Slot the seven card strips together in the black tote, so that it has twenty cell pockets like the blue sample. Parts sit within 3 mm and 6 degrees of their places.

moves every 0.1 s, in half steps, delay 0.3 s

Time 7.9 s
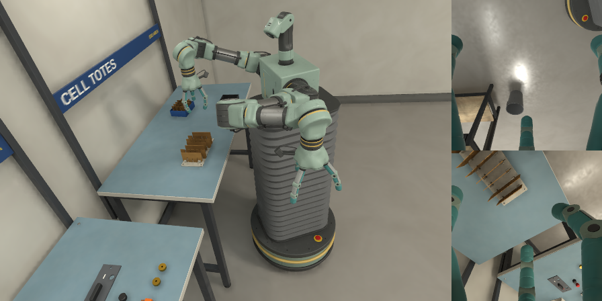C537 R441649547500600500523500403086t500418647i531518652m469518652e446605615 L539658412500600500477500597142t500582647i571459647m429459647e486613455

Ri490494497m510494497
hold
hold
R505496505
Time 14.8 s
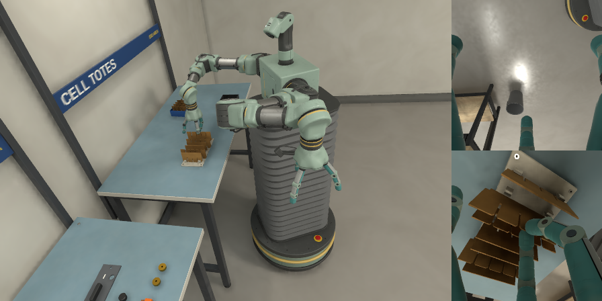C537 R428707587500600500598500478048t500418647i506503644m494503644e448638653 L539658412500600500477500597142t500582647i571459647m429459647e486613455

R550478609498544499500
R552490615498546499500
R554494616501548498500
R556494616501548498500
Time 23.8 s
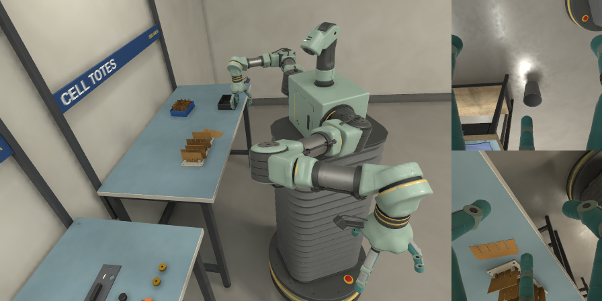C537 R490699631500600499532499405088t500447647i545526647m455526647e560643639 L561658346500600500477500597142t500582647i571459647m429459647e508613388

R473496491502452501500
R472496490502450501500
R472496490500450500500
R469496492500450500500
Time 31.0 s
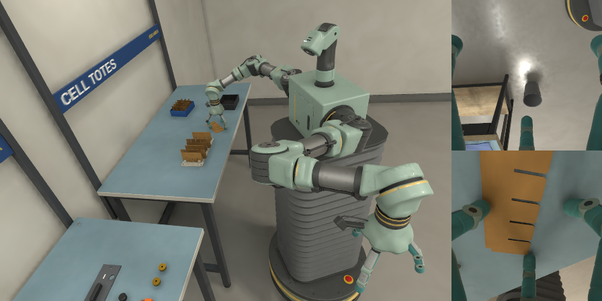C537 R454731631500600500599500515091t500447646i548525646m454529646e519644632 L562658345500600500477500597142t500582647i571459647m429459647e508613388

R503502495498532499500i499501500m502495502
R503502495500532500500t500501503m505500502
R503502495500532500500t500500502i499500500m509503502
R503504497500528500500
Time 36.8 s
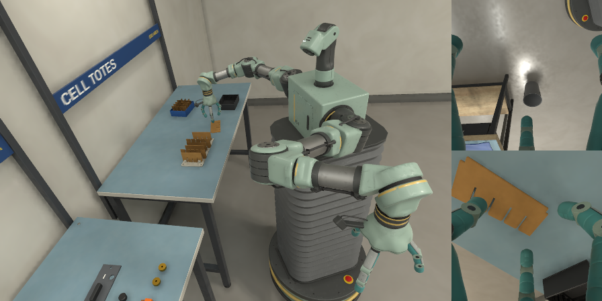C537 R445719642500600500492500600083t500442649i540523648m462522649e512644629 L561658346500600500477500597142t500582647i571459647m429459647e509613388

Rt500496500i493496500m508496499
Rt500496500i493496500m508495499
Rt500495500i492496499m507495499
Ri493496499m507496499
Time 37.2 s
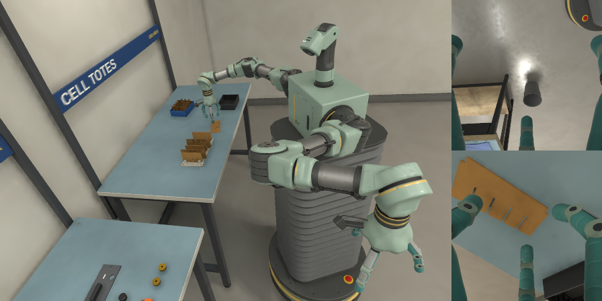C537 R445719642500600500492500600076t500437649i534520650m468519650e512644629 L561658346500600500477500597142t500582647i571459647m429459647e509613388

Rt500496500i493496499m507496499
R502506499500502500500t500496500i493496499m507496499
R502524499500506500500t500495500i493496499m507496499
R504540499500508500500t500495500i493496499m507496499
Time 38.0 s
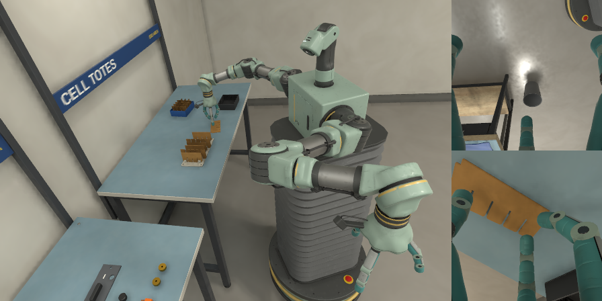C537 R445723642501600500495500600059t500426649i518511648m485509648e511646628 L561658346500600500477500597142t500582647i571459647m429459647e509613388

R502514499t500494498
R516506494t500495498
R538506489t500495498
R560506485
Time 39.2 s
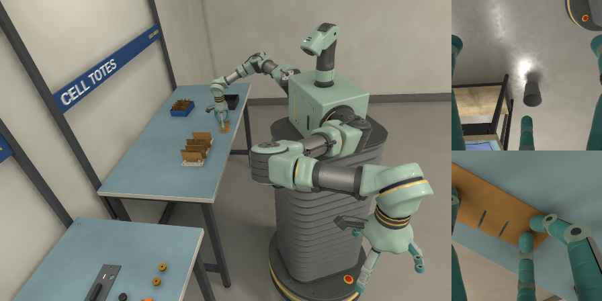C537 R462730639499600501497499600059t500413645i512506646m488506646e526641635 L562658345500600500477500597142t500582647i571459647m429459647e509613388

Rm498503502
Rm494503503
R509504498m491502503
hold
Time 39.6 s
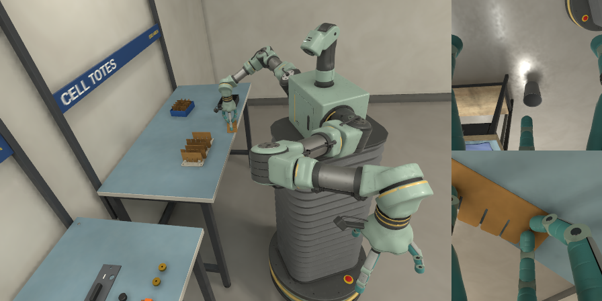C537 R473730637499600501497499600058t500413645i512506646m491507646e535636637 L562658345500600500477500597142t500582647i571459647m429459647e508613388

Rm494499501
R506504500m492499502
R513504497m490498502
R520502495m489499503
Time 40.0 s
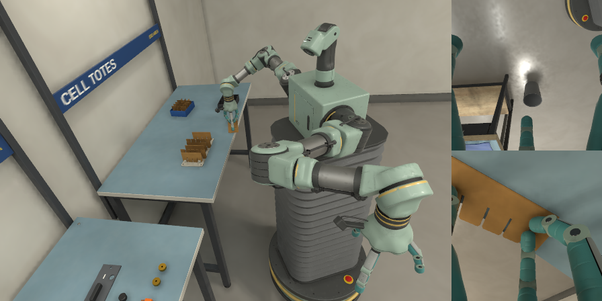C537 R475730636500600500497500600058t500413645i510506646m491507646e536636637 L561658345500600500477500597142t500582647i571459647m429459647e508613388

R520494495
R515482498m493502503
R509458498m504503501
R504438499m509504499
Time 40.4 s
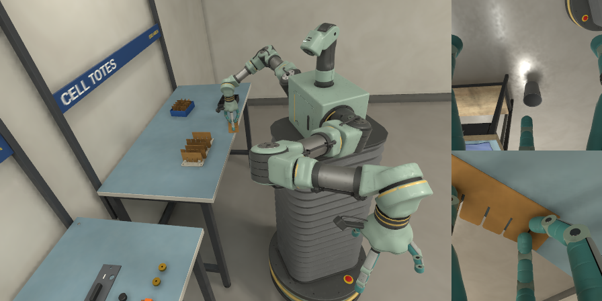C537 R476730636500600500497500600059t500413645i511506646m486505646e537636637 L561658345500600500477500597142t500582647i571459647m429459647e508613388

R503434497m507501498
R503444497
R503464497
Rm499499500
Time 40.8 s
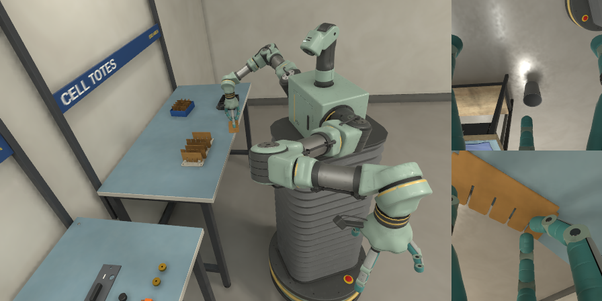C537 R477722636500600500497500600059t500413645i511506646m489508647e541633638 L561658346500600500477500597142t500582647i571459647m429459647e508613388

hold
hold
hold
R495514503
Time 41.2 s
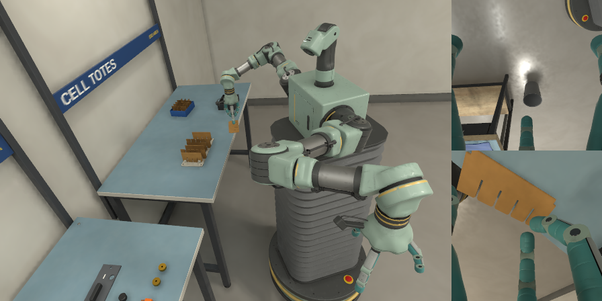C537 R477718635500600500497500600059t500413645i511506646m489507646e543632638 L561658346500600500477500597142t500582647i571459647m429459647e508613388

R488530505500502500500
R484544504
R482548504500504500500
R487542503
R493534502
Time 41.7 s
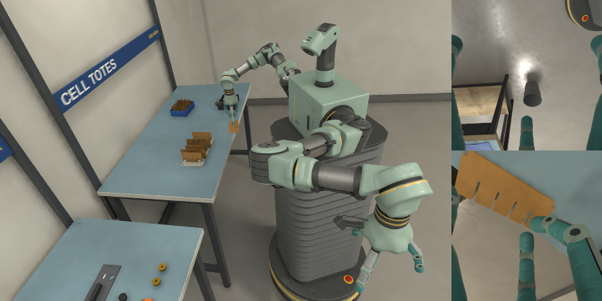C537 R476721636500600500498500600059t500413645i511506646m488507646e540634638 L562658346500600500477500597142t500582647i571459647m429459647e508613388

R499524502
R502518499
R509510496
R518504494
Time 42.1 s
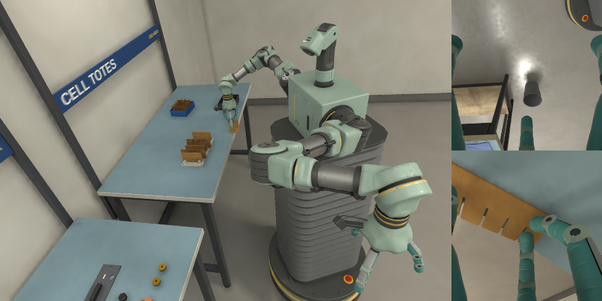C537 R474728637501600500499500600059t500413645i511506646m488507646e536636637 L561658346500600500477500597142t500582647i571459647m429459647e508613388

R522500494
R520492495m498500502
R516474496m497501502
R511454499m496501502
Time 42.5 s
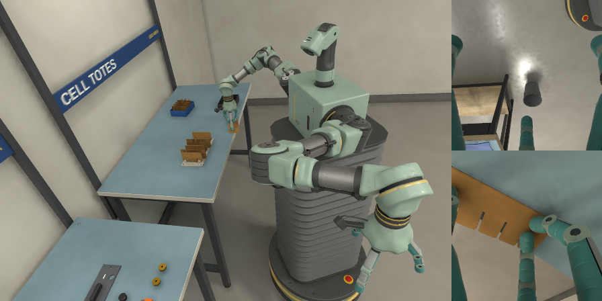C537 R474730636500600500499500600058t500413645i511506646m489507646e536636637 L562658345500600500477500597142t500582647i571459647m429459647e508613388

R506444500m499500500
R504450499m501500499
R502466499
hold
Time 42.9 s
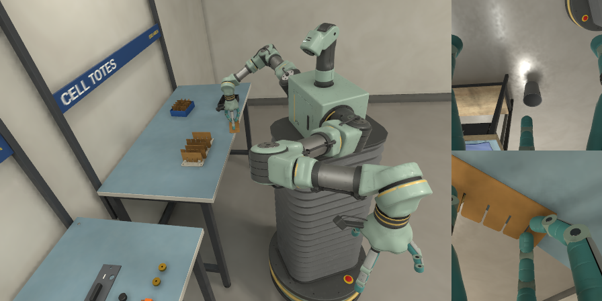C537 R477727636500600500499500600060t500413645i511506646m487507648e539634638 L561658346500600500477500597142t500582647i571459647m429459647e508613388

hold
hold
hold
hold
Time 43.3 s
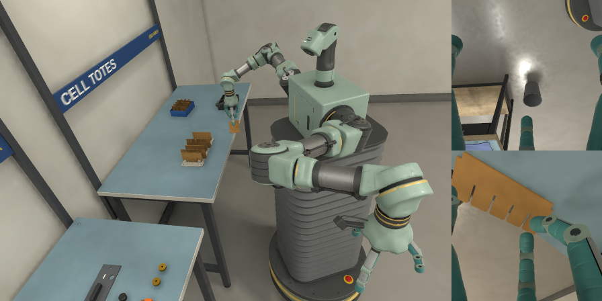C537 R477721636500600500499500600060t500413645i511506646m488507647e541632638 L562658346500600500477500597142t500582647i571459647m429459647e508613388

Rt500487493i504503500m504497500
Rt500486492
Rt500486492i504503500m505497500
Rt500490492i505502499
Rt500490492i505502499
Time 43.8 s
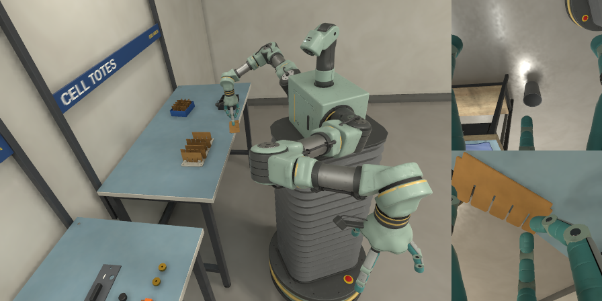C537 R477721636500600500499500600061t500411644i512507646m488507647e541632638 L561658346500600500477500597142t500582647i571459647m429459647e508613388

Rt500493494i505502499
Ri506504501
Ri507504501
Rt500499499i507504501
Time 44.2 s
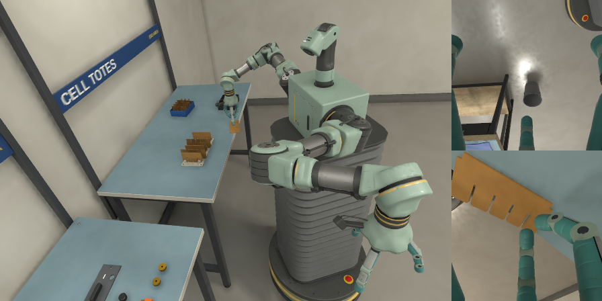C537 R477721636500600500499500600073t500394633i517510646m493504647e541632638 L561658346500600500477500597142t500582647i571459647m429459647e508613388

Rt500498499i507504501
Ri507504501
Ri507504501
Rt500501501i507504500
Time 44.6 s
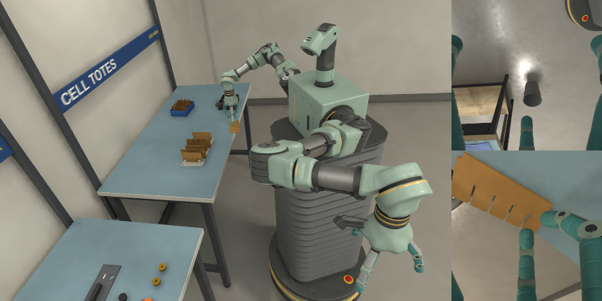C537 R477721636500600500499500600080t500391630i524514646m493504647e541632638 L561658346500600500477500597142t500582647i571459647m429459647e508613388

Rt500499500i506504500
R507498498500500506500i506504500
R512500493501500513500t500501501i506503500e528498503
R524502488500500525500t500502502
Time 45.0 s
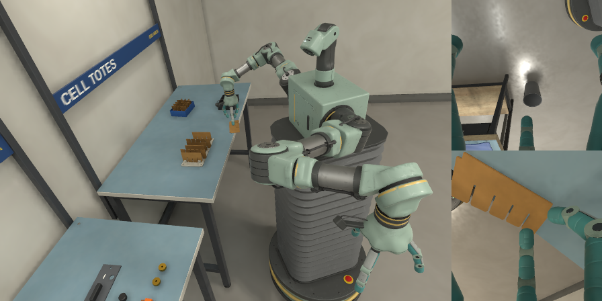C537 R477721636500600500499500600087t500389629i532518647m493504647e541632638 L561658346500600500477500597142t500582647i571459647m429459647e508613388

R534504480501500535500t500501501
R542504476499500543500
R545504473500500548500
R545506471497500549500e605496493
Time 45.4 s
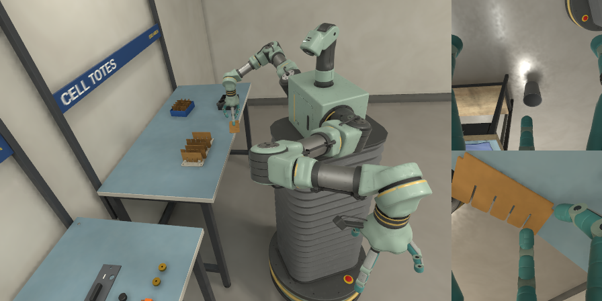C537 R478721635494600500499500600092t500390630i538522647m493504647e545631638 L561658346500600500477500597142t500582647i571459647m429459647e508613388

R545506471497500549500
R543508470497500549500
R545508471500500548500
R534522474499500541500
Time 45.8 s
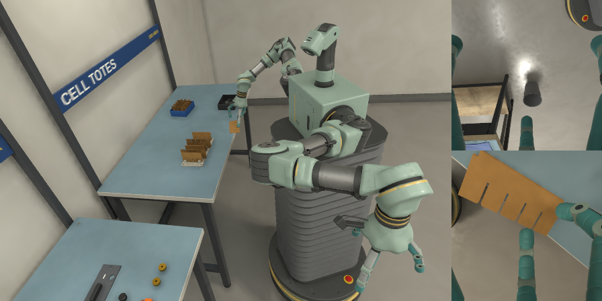C537 R484723632469595501500499600092t500390630i539522647m493504647e561628638 L562658346500600500477500597142t500582647i571459647m429459647e509613388

R514542479498500531500
R495554486
R487554494
R488540499
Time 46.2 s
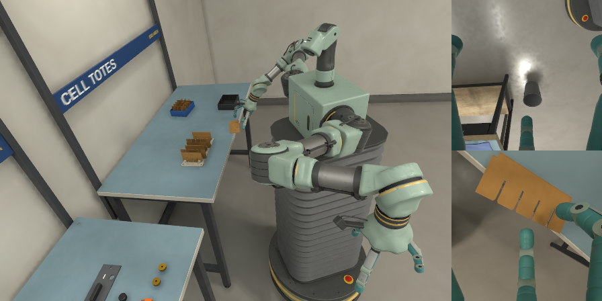C537 R490724627445583501500499600092t500390630i539522647m493504647e580635635 L561658346500600500477500597142t500582647i571459647m429459647e508613388

hold
hold
hold
hold
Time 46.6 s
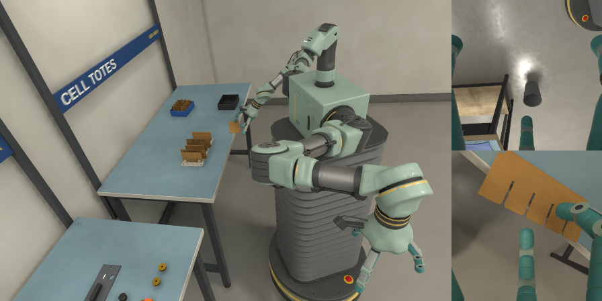C537 R489733626439579500500500600092t500390630i539522647m493504647e582646634 L561658346500600500477500597142t500582647i571459647m429459647e508613388

hold
R492498500
R484498500
R475498500
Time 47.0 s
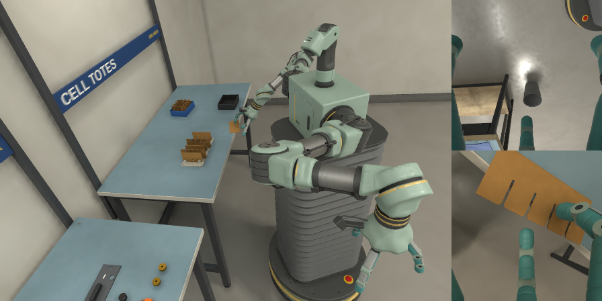C537 R489734626439579500500500600092t500390630i539522647m493504647e582647634 L562658346500600500477500597142t500582647i571459647m429459647e508613388

R475498500
R482488499
R488478499
R490466497
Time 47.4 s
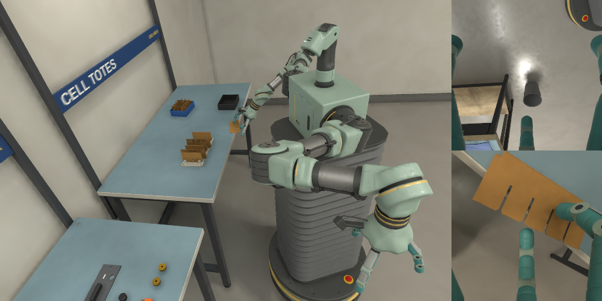C537 R486734626439579500500500600092t500390630i539522647m493504647e580648635 L561658346500600500477500597142t500582647i571459647m429459647e508613388

R490460499
R490456499
R486456498
R484460500
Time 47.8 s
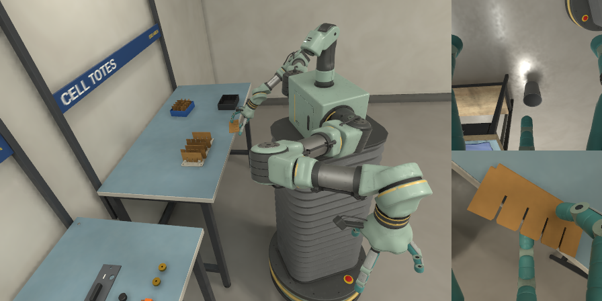C537 R483731626439579500500500600092t500390630i539522647m493504647e577645636 L561658346500600500477500597142t500582647i571459647m429459647e508613388

R484466500
R487476501
hold
hold
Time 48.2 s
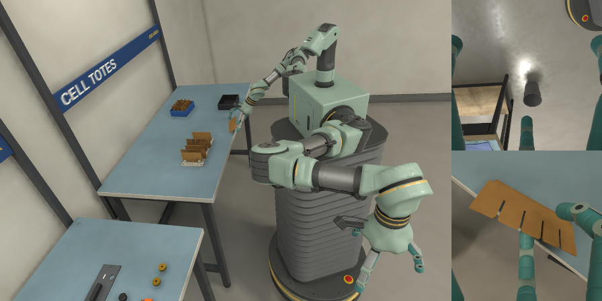C537 R481725625439579500500500600092t500390630i539522647m493504647e576642636 L561658346500600500477500597142t500582647i571459647m429459647e508613388

hold
hold
Rt500517512i493496500
Ri496498502
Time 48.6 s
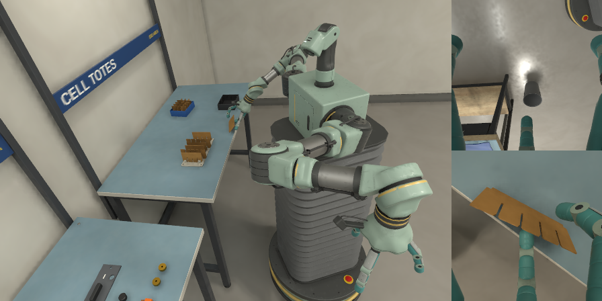C537 R479722626439579500500500600092t500390630i539522647m493504647e575640636 L561658346500600500477500597142t500582647i571459647m429459647e508613388

Rt500518512i496498502
Rt500511507i496498502
Rt500506504i496498502
Ri496498502
Rt500502500i495497501
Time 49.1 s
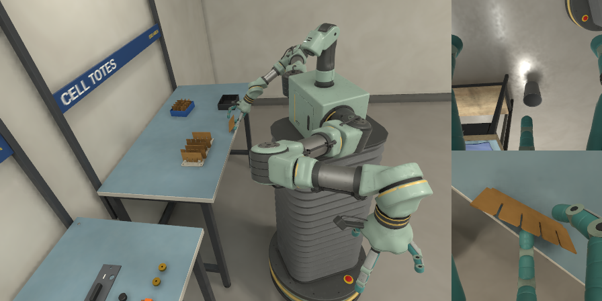C537 R479722626439579500500500600079t500406641i535520649m493504647e575640636 L561658346500600500477500597142t500582647i571459647m429459647e508613388

Rt500501500i494496500
Ri493496500
Ri493496500
Ri493496499
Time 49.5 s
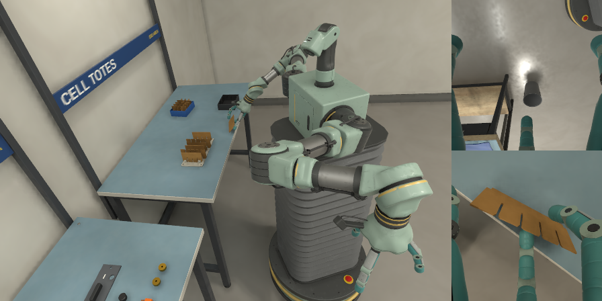C537 R479722626439579500500500600071t500413645i531518651m493504647e575640636 L561658346500600500477500597142t500582647i571459647m429459647e508613388

Ri492496499
Ri492496498
Ri492496498
Ri492496498
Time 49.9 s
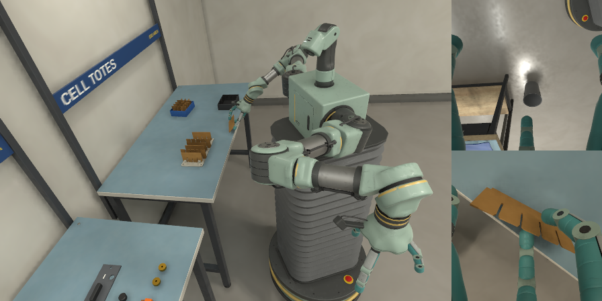C537 R479722626439579500500500600065t500413645i523513651m493504647e575640636 L561658346500600500477500597142t500582647i571459647m429459647e508613388

Ri493496498
Ri494496498
hold
hold
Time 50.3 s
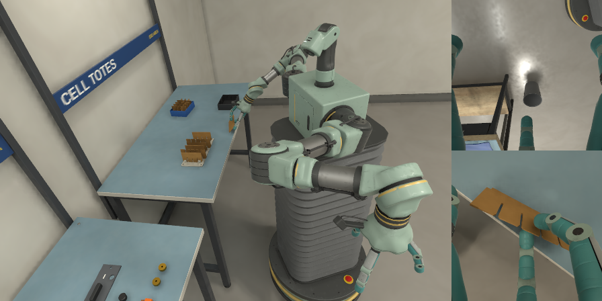C537 R479722626439579500500500600058t500413645i515509648m493504647e575640636 L561658346500600500477500597142t500582647i571459647m429459647e508613388

Ri491495495m505498497
Ri490495495m506497496
Ri490495494m508497495
Ri490496494m510497495
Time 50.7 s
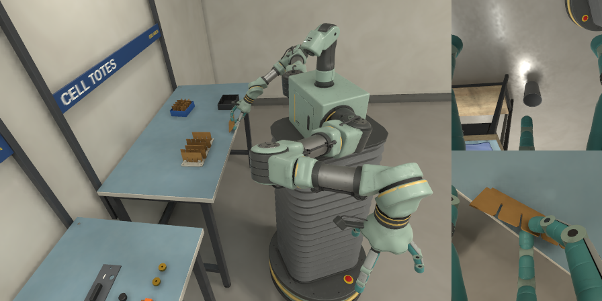C537 R479722626439579500500500600055t500413645i510505647m493504647e575640636 L561658346500600500477500597142t500582647i571459647m429459647e508613388

Ri490497494m512499494
Rm513501494
hold
Rm513501494
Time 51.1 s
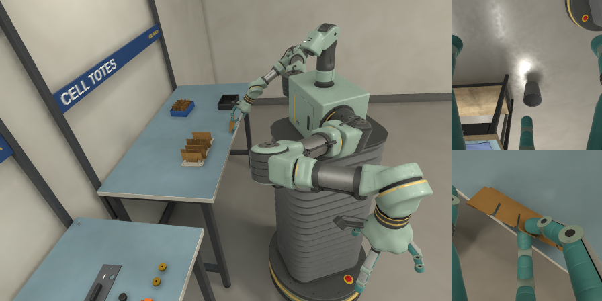C537 R479722626439579500500500600051t500413645i507502645m493501645e575640636 L561658346500600500477500597142t500582647i571459647m429459647e508613388

hold
hold
R502472499e509492498
R502444499
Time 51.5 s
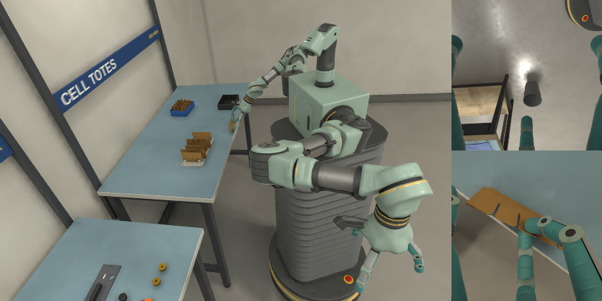C537 R479722626439579500500500600051t500413645i508502645m495501645e575640636 L561658346500600500477500597142t500582647i571459647m429459647e508613388

R504414499
R504398499
R501394498496506499500
R495402497490514497500
R491432495483526495500
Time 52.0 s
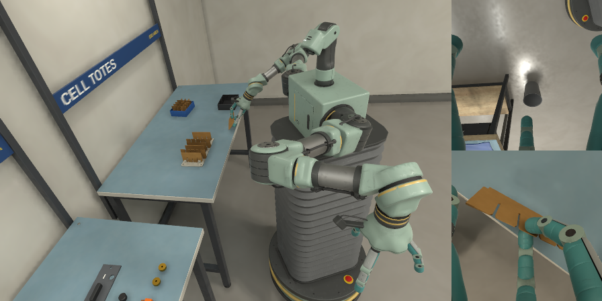C537 R479713626439579500500500600051t500413645i508502645m495502645e578634636 L561658346500600500477500597142t500582647i571459647m429459647e508613388

R489460495479534494500
R489484495475538493500e482516506
R487492494475540493500
R488494493473540491500
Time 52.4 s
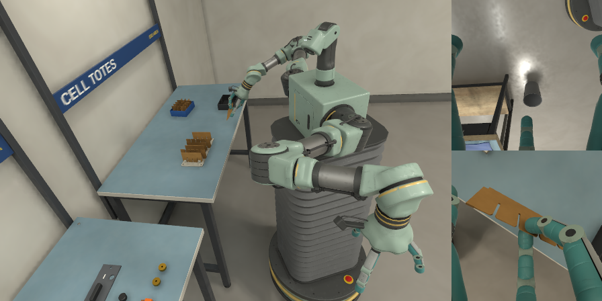C537 R478699625441581501510506599051t500413645i508502645m495502645e578628635 L562658345500600500477500597142t500582647i571459647m429459647e508613388

R488494493473540491500
R488494493473540491500
R489496493475540491500
R489496495475540491500
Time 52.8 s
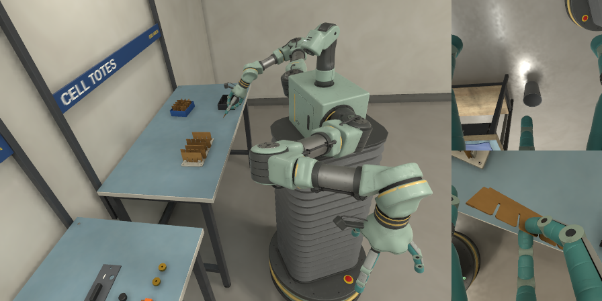C537 R476698624444583502530518594051t500413645i508502645m495502645e576630636 L561658346500600500477500597142t500582647i571459647m429459647e508613388

R489494495475540491500
R489494495475542491500e476516506
R489496493475542491500
R490496491477542492500
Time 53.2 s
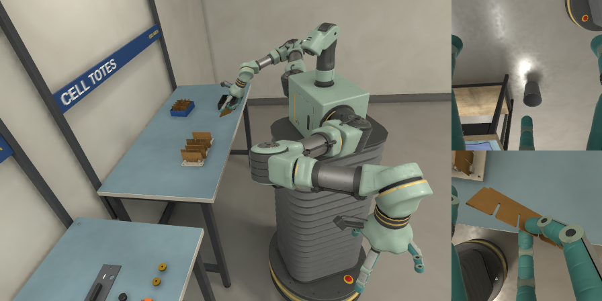C537 R474698623449586501551529581051t500413645i508502645m495502645e571632637 L561658346500600500477500597142t500582647i571459647m429459647e508613388

R489494493479544492500
R489496493481544493500
R489496493482544491500
R489496493482544491500
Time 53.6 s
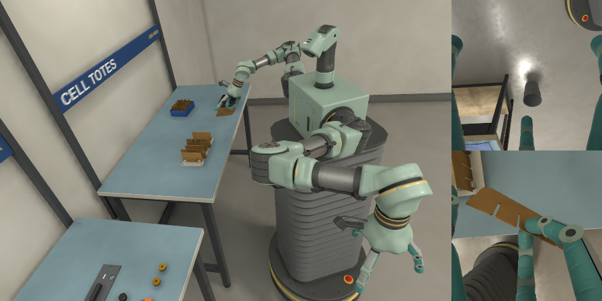C537 R472697622454589501570536561051t500413645i508502645m495502645e567634638 L561658346500600500477500597142t500582647i571459647m429459647e509614388

R489496493482544491500
R489496493482544491500
R488494493482544491500
R487494494481544493500
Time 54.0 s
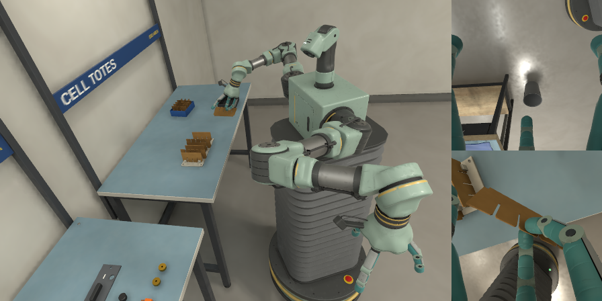C537 R470697621459591502586538534051t500413645i508502645m495502645e561635639 L561658346500600500477500597142t500582647i571459647m429459647e509613388

R487494494481544493500
R489496495482544491500
R489496493484544491500
R489498493486544492500
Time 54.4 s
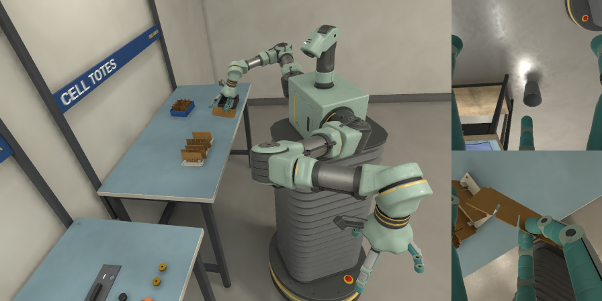C537 R468697620464593502593536510051t500413645i508502645m495502645e557635639 L561658346500600500477500597142t500582647i571459647m429459647e509613388

R490498491488546493500
R489496493488546491500
R489494493490546491500
R489494493490546491500
